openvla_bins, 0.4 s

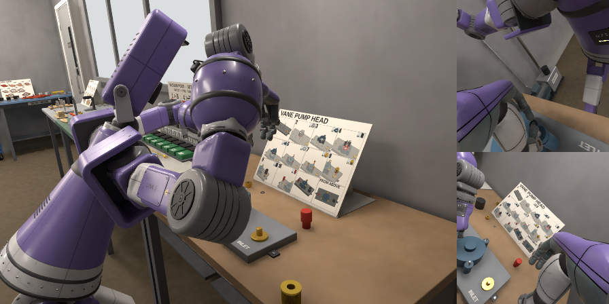R 66 -31 744, 7 95 30, 60 -28 75, 52, tips 15 13 124, 23 80 125, 6 81 125, -10 40 66. L -68 117 1028, 7 96 27, 3 -28 96, 4, tips 18 -33 107, 18 -58 108, 7 -45 65, -10 -42 58. Base. Camera 517, -7 -95 -30

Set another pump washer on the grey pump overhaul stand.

128 128 128 128 128 128 140 128 128 128 128 128 128 128 128 128 128 128 128 133 132 131 126 128 129 0 128 128 128 128 128 128 128 128 128 128 128 128 128 128 128
